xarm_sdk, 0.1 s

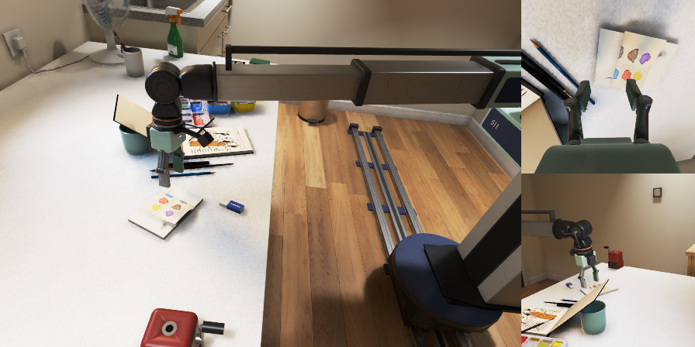R 1056 224 66, 0 11 -99, 19 98 10, 58. Camera 844 788 564, -1 -77 -63, -99 -7 9
arm.set_servo_cartesian([1056.2, 224.2, 65.6, 174.1, -1.1, 169.0])
arm.set_gripper_position(514)

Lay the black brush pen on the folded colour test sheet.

arm.set_servo_cartesian([1055.7, 176.0, 69.6, 169.6, -1.6, 178.7])
arm.set_gripper_position(423)
